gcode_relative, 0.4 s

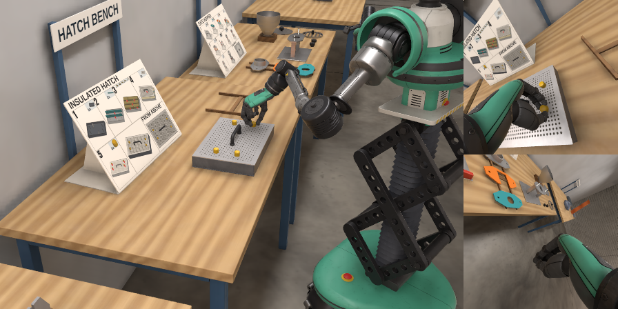R 490 -479 137, -14 -35 -93, 85 -53 7, 0, tips 15 48 122, 24 51 126, 5 46 123, -10 43 56, -22 42 51. L 428 331 62, 0 0 -100, -73 -69 0, 10, tips 15 -33 124, 23 -58 125, 6 -58 125, -10 -43 56, -22 -42 51. Base. Camera -646 1579 831, 60 -64 -48, -72 -69 1

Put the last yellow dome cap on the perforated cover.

T1 G91 G1 X0.0 Y0.0 Z0.0 A0.0 B0.0 C0.0 S0.3
T2 G91 G1 X0.1 Y-0.1 Z0.5 A0.0 B0.0 C0.0 S12.0
T2 M100 (thumb) -0.8 12.0 3.5
T2 M100 (index) 1.2 -6.9 2.0
T2 M100 (middle) -0.5 -5.4 2.0
